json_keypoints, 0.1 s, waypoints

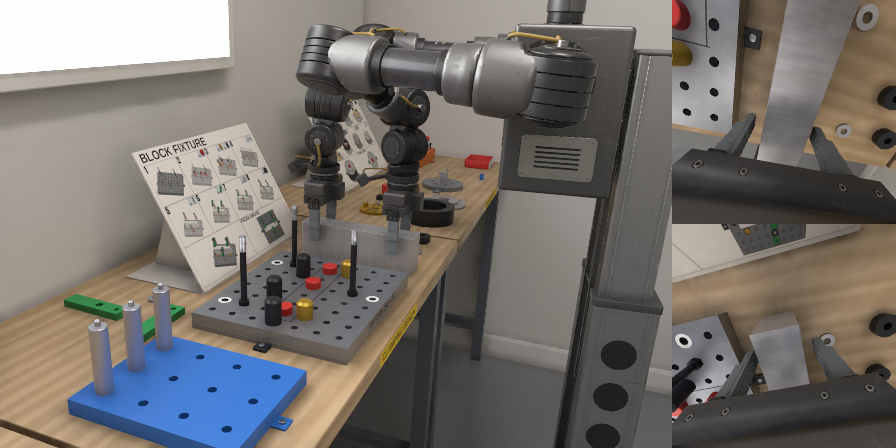R 503 -41 65, 0 -1 -100, -12 -99 1, 76. L 325 -17 65, 0 0 -100, -13 -99 0, 76. Base. Camera 131 1215 514, 25 -92 -32, -96 -27 3
{"right": {"points": [502.7, -40.8, 184.6, 509.0, 6.2, 64.3, 497.0, -89.1, 64.8]}, "left": {"points": [325.1, -16.9, 185.0, 318.9, -64.2, 64.9, 331.0, 30.8, 65.0]}, "base": [0.0, 0.0, 0.000]}

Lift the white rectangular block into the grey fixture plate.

{"right": {"points": [502.8, -41.0, 182.1, 508.8, 5.9, 61.8, 496.8, -89.3, 62.4]}, "left": {"points": [325.0, -16.7, 182.0, 319.0, -64.2, 62.0, 331.2, 30.8, 62.0]}}
